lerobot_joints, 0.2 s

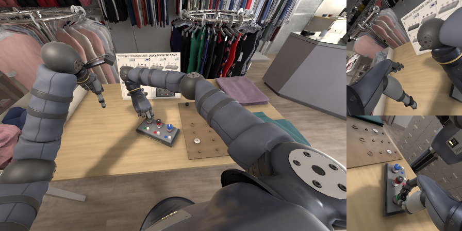R joints 86 10 -93 49 111 -115 -144, 549 -115 89, 0 0 -100, -99 -11 0, 18, tips 16 30 124, 23 63 125, 7 64 124, -10 42 56, -22 42 51. L joints 66 7 -38 92 24 -111 41, 609 47 237, 0 0 -100, -100 0 0, 96, tips 15 12 123, 21 -106 124, 4 -106 125, -13 -107 122, -28 -104 102. Torso joints 658. Base. Camera 120 -37 549, 59 -32 -74, -47 -88 0
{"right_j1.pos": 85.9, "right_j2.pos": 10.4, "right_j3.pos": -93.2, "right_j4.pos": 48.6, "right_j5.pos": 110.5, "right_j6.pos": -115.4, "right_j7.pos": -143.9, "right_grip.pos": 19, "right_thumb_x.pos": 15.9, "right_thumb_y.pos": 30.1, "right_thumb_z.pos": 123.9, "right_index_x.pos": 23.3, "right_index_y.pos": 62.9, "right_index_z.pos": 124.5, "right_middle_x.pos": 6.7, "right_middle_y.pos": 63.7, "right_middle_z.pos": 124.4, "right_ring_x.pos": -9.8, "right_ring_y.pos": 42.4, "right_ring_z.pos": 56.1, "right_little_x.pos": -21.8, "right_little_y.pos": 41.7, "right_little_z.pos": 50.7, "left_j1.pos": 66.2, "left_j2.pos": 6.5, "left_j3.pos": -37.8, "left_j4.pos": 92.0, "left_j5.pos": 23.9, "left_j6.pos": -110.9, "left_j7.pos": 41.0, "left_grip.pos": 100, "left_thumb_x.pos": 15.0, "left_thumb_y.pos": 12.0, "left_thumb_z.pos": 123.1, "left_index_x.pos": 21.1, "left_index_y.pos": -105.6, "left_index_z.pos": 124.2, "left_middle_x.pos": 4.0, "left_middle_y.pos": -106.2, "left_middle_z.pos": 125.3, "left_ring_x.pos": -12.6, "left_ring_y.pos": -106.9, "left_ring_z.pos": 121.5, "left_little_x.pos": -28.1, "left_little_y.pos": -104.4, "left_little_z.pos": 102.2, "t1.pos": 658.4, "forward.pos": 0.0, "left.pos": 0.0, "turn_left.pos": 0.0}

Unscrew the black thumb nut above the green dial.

{"right_j1.pos": 85.9, "right_j2.pos": 10.4, "right_j3.pos": -93.2, "right_j4.pos": 48.7, "right_j5.pos": 110.5, "right_j6.pos": -115.4, "right_j7.pos": -143.9, "right_grip.pos": 23, "right_thumb_x.pos": 15.9, "right_thumb_y.pos": 28.1, "right_thumb_z.pos": 123.9, "right_index_x.pos": 23.3, "right_index_y.pos": 65.9, "right_index_z.pos": 124.5, "right_middle_x.pos": 6.7, "right_middle_y.pos": 66.7, "right_middle_z.pos": 124.4, "right_ring_x.pos": -9.9, "right_ring_y.pos": 42.6, "right_ring_z.pos": 55.9, "right_little_x.pos": -21.4, "right_little_y.pos": 41.7, "right_little_z.pos": 50.6, "left_j1.pos": 66.3, "left_j2.pos": 6.5, "left_j3.pos": -37.8, "left_j4.pos": 92.0, "left_j5.pos": 23.9, "left_j6.pos": -110.9, "left_j7.pos": 41.0, "left_grip.pos": 100, "left_thumb_x.pos": 15.0, "left_thumb_y.pos": 12.0, "left_thumb_z.pos": 123.1, "left_index_x.pos": 21.1, "left_index_y.pos": -105.6, "left_index_z.pos": 124.2, "left_middle_x.pos": 4.0, "left_middle_y.pos": -106.2, "left_middle_z.pos": 125.3, "left_ring_x.pos": -12.6, "left_ring_y.pos": -106.9, "left_ring_z.pos": 121.5, "left_little_x.pos": -28.1, "left_little_y.pos": -104.4, "left_little_z.pos": 102.2, "t1.pos": 658.4, "forward.pos": 0.0, "left.pos": 0.0, "turn_left.pos": 0.0}
